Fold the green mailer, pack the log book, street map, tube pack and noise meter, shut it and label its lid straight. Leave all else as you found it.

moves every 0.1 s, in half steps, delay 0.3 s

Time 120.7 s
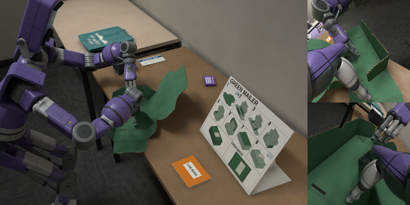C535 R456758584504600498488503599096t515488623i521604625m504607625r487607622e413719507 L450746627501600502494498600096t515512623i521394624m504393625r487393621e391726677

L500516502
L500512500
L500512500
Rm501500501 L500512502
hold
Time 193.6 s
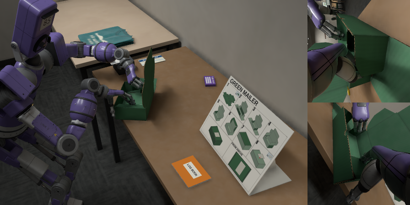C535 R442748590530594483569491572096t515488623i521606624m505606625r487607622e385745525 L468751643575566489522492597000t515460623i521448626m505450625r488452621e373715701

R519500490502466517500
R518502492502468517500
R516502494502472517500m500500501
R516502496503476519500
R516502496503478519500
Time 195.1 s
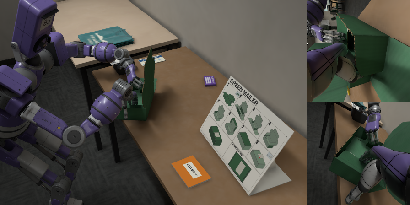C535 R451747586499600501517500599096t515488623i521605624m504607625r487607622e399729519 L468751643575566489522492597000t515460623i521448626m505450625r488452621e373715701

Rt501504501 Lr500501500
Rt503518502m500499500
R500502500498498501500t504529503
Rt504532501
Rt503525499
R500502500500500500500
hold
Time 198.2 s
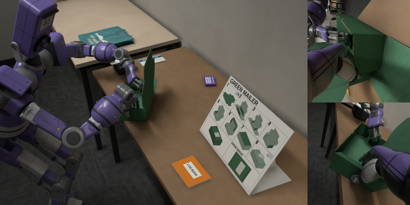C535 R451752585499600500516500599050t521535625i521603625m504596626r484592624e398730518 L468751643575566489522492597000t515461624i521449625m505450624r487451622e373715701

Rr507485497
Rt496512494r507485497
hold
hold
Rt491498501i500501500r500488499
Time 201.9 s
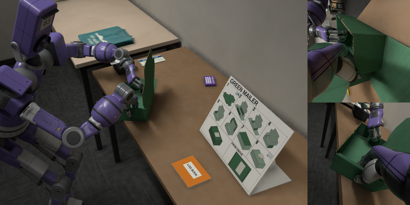C535 R451752585499600500516500599018t512536625i522569628m503569627r486568624e398730519 L468751643575566489522492597000t515461624i521449625m504450624r488452622e373715701

Rt502520494m500494498r502491497
Rt503526492m501493498r502491497
Rt504530490m501492498r501490497
hold
hold
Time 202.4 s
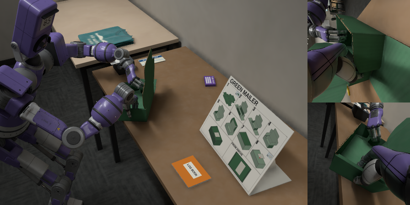C535 R451752585499600500516500599018t512533625i522565627m503566627r487565624e398730519 L468751643575566489522492597000t515461624i521449625m504449624r488451622e373715701

Rt501512496
Rt501515494
Rt501516494r501490497
Rt502521493r501490497
Rt503511497i499491497r501494498
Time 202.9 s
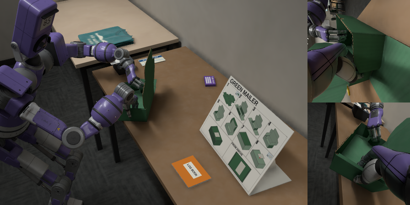C535 R451752585499600500516500599016t512534626i522564627m503565627r487563624e398730518 L468751643575566489522492597000t515461624i521449625m504449624r488451622e373715701

Rt505525491i498483494m501490496r501492497
Rt507538482i498476490m501487494r502490496
Rt507544478i498474489m501486494 Lt503468484m500503499r500504498
Rt507543478
Rt506538479
Rt505535481
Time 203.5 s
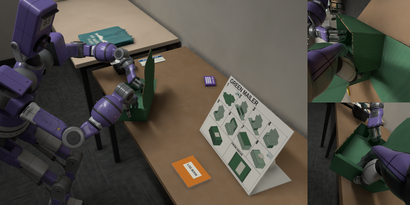C535 R451752585498600500516500599013t513533625i521561626m503562626r487561623e398730519 L468751643575566489522492597000t515461624i521449625m504449624r488451622e373715701

hold
hold
R500502500
R500504500
R500506500
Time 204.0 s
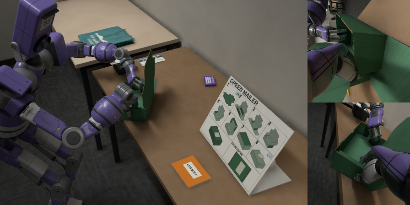C535 R451752585498600500516500599003t515539624i525557625m504558625r488558622e398731518 L468751643575566489522492597000t515461624i521449625m504449624r487452621e373715701

R500510500
R500512500
R500516500
hold
hold
R500518500t503533482i495481491m501493497
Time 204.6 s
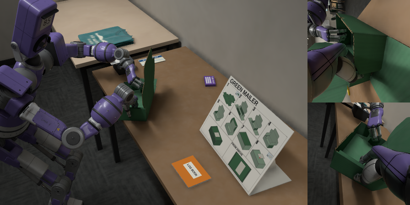C535 R451752585499600500516500599003t515539624i525557625m504558625r488558622e398731518 L468751643575566489522492597000t515461624i521449625m504449624r487452621e373715701

R500520500t502529486i495484493m501495498r500495498
R500522500t504525488i497486494r500496498
R502524499t504523490i500487495
R502526499t504521491i500488495m500496498r500497499
R502526499t503520492i500489496r500498499
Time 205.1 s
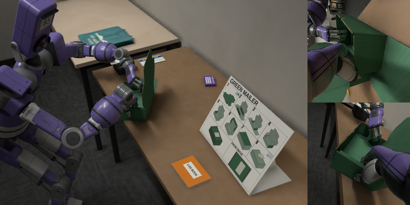C535 R451752585499600501516500599003t514539624i520557625m504558625r488558622e397731518 L468751643575566489522492597000t515461624i521449625m504450624r487452621e373715701

R502526499t503519493
Rt503518493i499490496m500497499
hold
Rt503518494i499491497r500499500
hold
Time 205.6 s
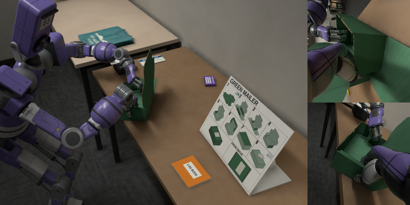C535 R451753585499600501516499599004t514538624i521557625m504558624r487558621e397731518 L468751643575566489522492597000t515461624i521449625m504450624r487452621e373715701

Rt503517494
hold
hold
hold
hold
hold
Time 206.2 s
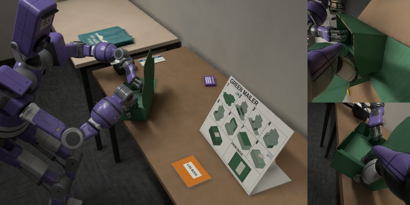C535 R451754585499600501516499599004t515538624i521557625m504558624r487558621e397731518 L468751643575566489522492597000t515461624i521449625m504450624r487452621e373715701

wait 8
R500514500t502521492i499489496m500496499r501498499 L501500502t501476489i498520489m500502499
R500510500t504532484i499482492m500493497r501496499 Lt500491497i499507497m500501500r500501500
R500506500t505536480i499479490m500491496r501495498 L503498505t500501500i500499500m500499500r500499500
R500504498t506536480 L501494504501500502500t500501500i500499500m500499500r500499500
R500502498 L494488507501496513500t500501500i500498500m500498500r500498500
L485486509500494525500t500501500i500498500m500497500r500498500
L479486509501494531500t500505500i500493500m500493500r500497498
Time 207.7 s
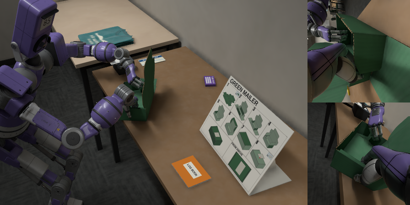C535 R451754585499600500516500599003t515539624i521557625m504558624r488558621e397731519 L468751643574566489522491597000t515463624i521447626m504449625r487451622e373715701

L475488508500494533500t500511500i500488500m500488500r499481500
L468488506500494533500t500515500i500484500m500486500r500482500
L458490502500494533500t500517500i500483500m500485500r501483501
L448492495500496533500t500517500i500482500m500483501r502486500
L445494489498496533500t500519500i500482500m500481501r501482500
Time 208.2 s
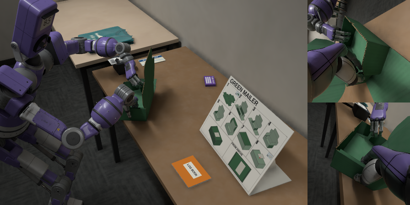C535 R451753585498600500516500599003t515539624i521557625m504558624r488558621e397731518 L462748646558581492519496598018t515471624i521438625m504438625r486439622e376709702

L468496478500496527500t501519499i500486500m500484500r500485500
L497498468502498519500t501515499r500488500
L509498463502500515500t502509499
L507498465503500513500t501500500
L501498463503500513500t500493501
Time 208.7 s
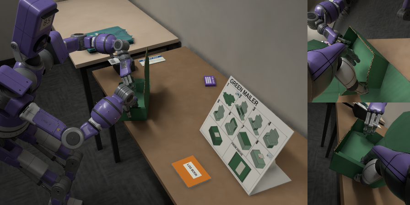C535 R451753585499600500516500599003t514539624i521556625m504558624r488560622e397731518 L451746643534594495515500599073t514500624i521411626m504412625r488413622e376704704

L495498464501500513500t500492501
L490500467501500513500
L485502469501500511500
L480502472501500511500
L479502476502500509500
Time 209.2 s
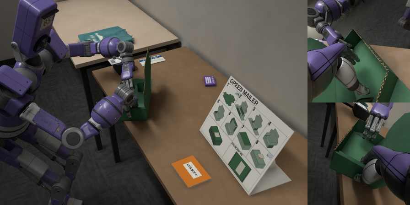C535 R451753585498600500516500599003t514539624i521556625m504558624r488560622e397731518 L451746633523597496515500599073t515499624i521410626m504410625r488409622e386713697

Rm501489495 L478502482501500506500
L479502486501500506500
hold
L497500497
hold
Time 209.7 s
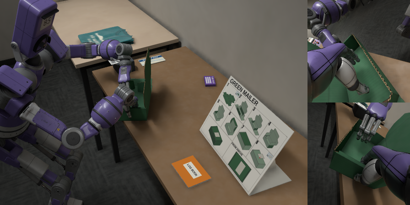C535 R451753585498600500516500599003t514539624i521556625m504558624r488560622e397731518 L445747627515599498515500599072t516497624i521410626m504410625r488409622e389715694

hold
R500506500 L501478506499500498500
R500508502 L502456515499498496500
Rt508536481 L505452530
L505464547499498498500
L506480561499498496500
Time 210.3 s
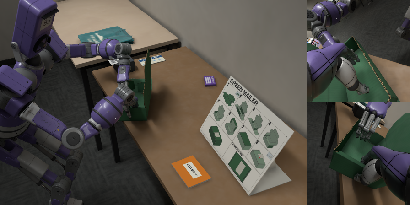C535 R451754585499600500516500599003t514539624i521556625m504558624r488559622e397731518 L444744627515599498515500599072t516497625i521410626m504410625r488409622e388714695

L502494566
L498506565500498498500
L495518554501498496500e458448529
L494532532501498496500
L497542512499498496500
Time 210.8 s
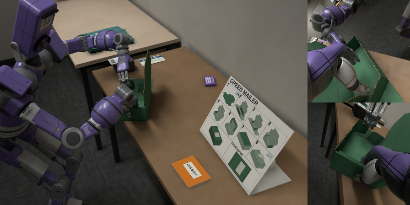C535 R451754585499600500516500599003t514539624i521556625m504558624r488559621e397731519 L445737641518598497513500599072t516497625i521410626m504410625r488409622e383706701

L500542500
L501534494
L509520482
L518504469
L518498467
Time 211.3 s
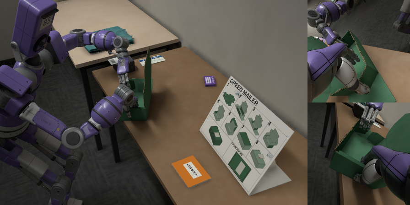C535 R451754585499600500516500599003t515539624i521556625m504558624r488559621e397731519 L444746647521598497512500599072t516497625i521410626m504410625r488409622e376699705

L514498468
L508500469501498502500
L506500468501500504500t499499500
L502500467501500504500
L496500466499500504500
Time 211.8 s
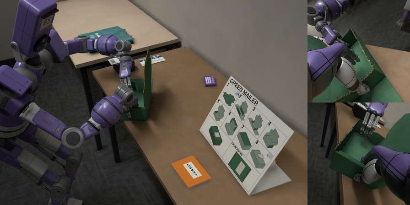C535 R451754585499600500516500599003t515539624i521556625m504558624r488559621e397731519 L448747639521598497512500599072t516497625i521410626m504410625r488409622e381708701

L491500469499500504500
L489502469501500504500
L484502471501500504500
L480502474501500504500t500498500
L478502480499500504500
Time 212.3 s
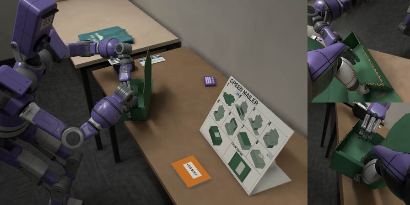C535 R451754585499600500516500599003t515539624i521556625m504558624r488559621e397731519 L446747631517599498512500599072t515498624i521410626m504410625r488409622e386712697

L479502485
L485502492
hold
hold
hold
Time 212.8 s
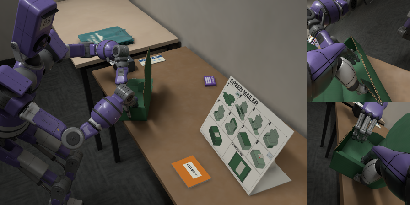C535 R451754585499600500516500599003t515539624i521556625m504558624r488559621e397731519 L441748625514599498511500599071t514497624i521410626m504410625r488409622e386714696

R500504500 L513500505
R500500500 L524498512t501499500
L526498519500500498500
L522496526501500496500
L519494531499500494500
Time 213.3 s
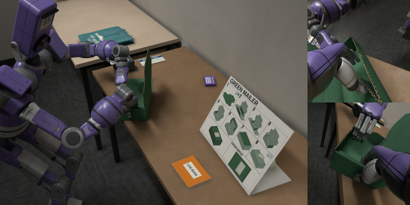C535 R451753585499600500516500599003t515539624i521556625m504558624r488559621e397731519 L442748626514599498511500599071t514496624i521410626m504410625r488409622e386714696

L516494535t501500500
L509494537499500496500
L501490537499500496500t500501500
L495480536501500494500
L488470532501498494500
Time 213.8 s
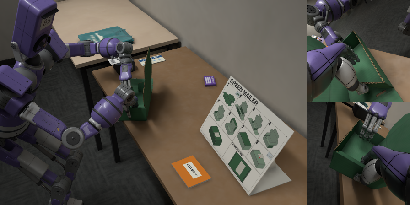C535 R451753585498600500516500599003t515539624i521556625m504558624r488559621e397731519 L448746633517599498512500599071t515496624i521410626m504410625r488409622e386712697

L477450525499488494500
L468436515499478494500e446382542
L477452502499484494500
hold
hold
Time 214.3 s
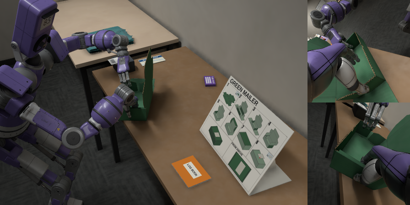C535 R451753585498600500516500599003t515539624i521556625m504558624r488558621e397731519 L445738642523597499506500600071t515497624i521410626m504410625r488409622e379702703

L501502502
hold
hold
hold
R499500498
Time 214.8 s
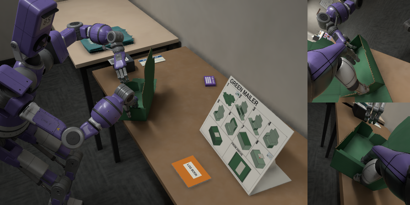C535 R451753585498600500516500599003t516539624i521557625m504557624r488558621e397731519 L443734642525597500501500600071t515497624i521410626m504410625r488409622e374689707

R499500496500502500500 B500500502
R499502494 B500500503
R501500494500502500500 B500499504
R500500492500502500500 B500499505
R500500490500504500500 B500499507
R501500488500504500500 B500500508
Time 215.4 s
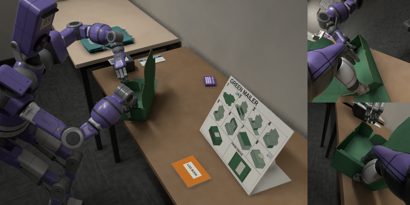C535 R451753585498600500516500599003t516539624i521557625m504557624r488558621e397731518 L443734642525597500501500600071t515497624i521410626m504410625r488409622e373689707

R501500488500504500500 B500500508
R499502485500504500500m501489494r500497499 B500499509
R500502482500504500500 B500499511
R499500479500506500500 B500499512
R499500479500506500500 B500499513
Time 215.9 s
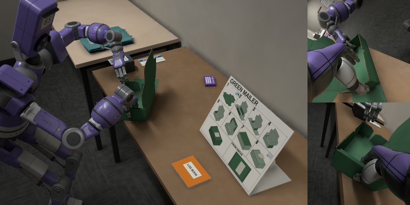C535 R451753585498600500516500599003t516539624i521557625m504557624r488557621e398731518 L441734645525597500499500600071t515497624i521410626m504410625r488409622e370689708

R499500479500506500500 B500498514
R500500475500506500500 B500498516
R500500473500506500500 B500498516
R500502473500506500500 B500498516
R500502473500508500500 L500500500 B499498517
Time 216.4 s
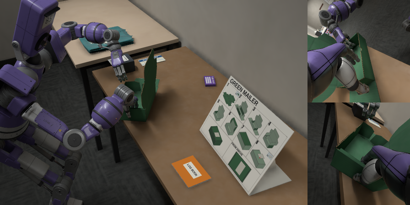C535 R451753585498600500517500599003t516539624i521557625m506557624r488557621e399732517 L438734649525597501494500600071t515497624i521410626m504410625r488409622e365689709

R499500471500508500500 B499499519
R499500469500508500500 B500499520
R499500469500508500500 B500498520
R500502465500508500500 B500497521
R499500463500508500500 B500497522
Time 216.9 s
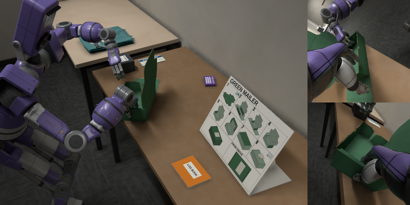C535 R451753584498600500517500599003t516539624i521557625m506557624r488557621e400733515 L434734655524597503488500599071t515497624i521410626m504410625r488409622e357689711

R499500463498510500500 B500498523
R500502465500510500500t504535481m499490495r500497499 B500498523
R500500465500510500500 B500498523
R499500463500510500500 B500498524
R499502461500510500500 B500498525
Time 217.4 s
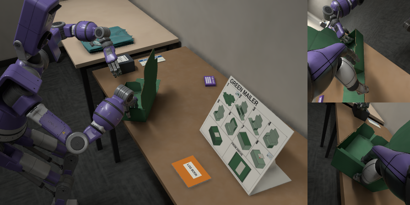C535 R451753584499600500517500599003t517539624i521557625m506557624r488557621e402734513 L428734662524597505480500598071t515497624i521410626m504410625r488409622e347689712

R499500461500510500500 B500497524
R501500461500510500500 B500497524
R500502459500510500500 B500497525
R500500459498510500500 B499498526
R499500461498510501500 B499498526
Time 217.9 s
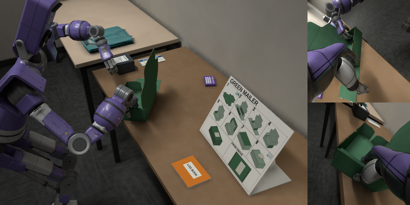C535 R451753584499600500517500599003t516539624i521557625m504557624r487557621e404734511 L421734670524597507472500596071t515497624i521410626m504410625r488409622e336689712

R499500461500510500500 B500498527
R500502459500510500500 B500497527
R500502459500510500500 B500497526
R498500458500510500500 B500497526
R498500458500512500500 B500498526
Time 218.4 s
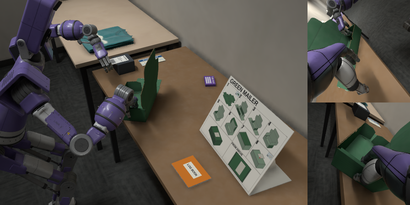C535 R451753584498600500517501599003t516539624i521557625m504557624r487557621e407734509 L413734677523597509464500593071t515497624i521410626m504410625r488409622e324689711

R500502459500512500500 B500498526
R500502459500510500500t503535481m501489494 B500497525
R499500461500510500500 B500497525
R499502461500510502500 B500497525
R499500463500510502500 B500498524
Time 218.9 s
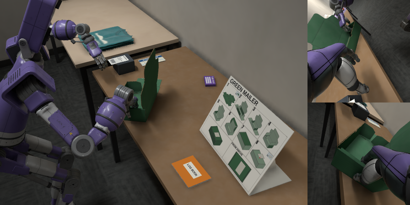C535 R451753585499600500517500599003t516539624i521557625m504557624r487557621e409733506 L403734684522597511454500589071t515497624i521410626m504410625r488409622e312689709

R499500463498508500500 B500498524
R501502463498508500500 B499498524
R501502463500510500500 B499498523
R499500463500510500500 B500498523
R498500465500508500500 B500498522
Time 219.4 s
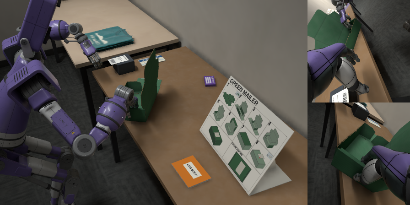C535 R451753584498600500517500599003t516539624i521557625m505557624r487556621e411731504 L394734690521597513446500584071t515497624i521410626m504410625r488409622e301689706

R500502467500508500500t502535481m500490495 B500497522
R500500467500508500500 B500498520
R499500469500508500500 B500498520
R501502471500508500500 B500498519
R500502473500508500500 B500498518
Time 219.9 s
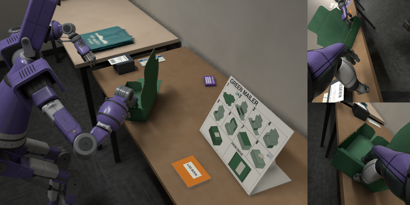C535 R451753584498600500517500599003t516539624i521557625m505557624r487556621e413728501 L385734694520597515439500580071t515497624i521410626m504410625r488409622e290689703

R500500473500506500500 B500498517
R500500475500506500500 B500499516
R500502475498506500500 B500499515
R499500477498506500500 B500499514
R499500479500506500500 B500498514
